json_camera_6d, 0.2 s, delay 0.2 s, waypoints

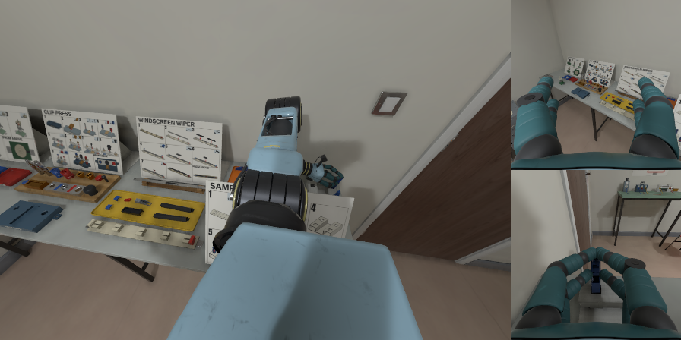R 359 36 746, 95 28 11, -12 69 -72, 0, tips 19 -5 130, 19 5 130, -19 12 130, -19 -12 131. L -421 192 -22, -48 -56 68, 88 -28 38, 112, tips 19 66 131, 19 -66 131, -19 -66 131, -19 66 131. Base. Head -80 44. Camera 639, 0 -72 -70
{"right": {"position": [0.359, 0.036, 0.746], "rotation": [0.276, -0.670, -0.689, -0.121, 0.687, -0.716], "gripper": 0.000, "thumb": [0.019, -0.005, 0.130], "index": [0.019, 0.005, 0.130], "middle": [-0.019, 0.012, 0.130], "ring": [-0.019, -0.012, 0.131]}, "left": {"position": [-0.421, 0.192, -0.022], "rotation": [0.019, -0.781, -0.624, 0.878, -0.285, 0.384], "gripper": 0.112, "thumb": [0.019, 0.066, 0.131], "index": [0.019, -0.066, 0.131], "middle": [-0.019, -0.066, 0.131], "ring": [-0.019, 0.066, 0.131]}, "base": [0.000, 0.000, 0.000], "head": [-1.394, 0.769]}

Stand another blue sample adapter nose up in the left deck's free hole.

{"right": {"position": [0.349, 0.048, 0.760], "rotation": [0.110, -0.707, -0.699, -0.114, 0.689, -0.715], "gripper": 0.000, "thumb": [0.019, 0.013, 0.120], "index": [0.019, -0.023, 0.111], "middle": [-0.019, -0.018, 0.112], "ring": [-0.019, 0.018, 0.113]}, "left": {"position": [-0.422, 0.192, -0.022], "rotation": [0.019, -0.778, -0.628, 0.874, -0.292, 0.389], "gripper": 0.112, "thumb": [0.019, 0.066, 0.131], "index": [0.019, -0.066, 0.131], "middle": [-0.019, -0.066, 0.131], "ring": [-0.019, 0.066, 0.131]}, "base": [0.001, 0.000, 0.000], "head": [-1.393, 0.769]}
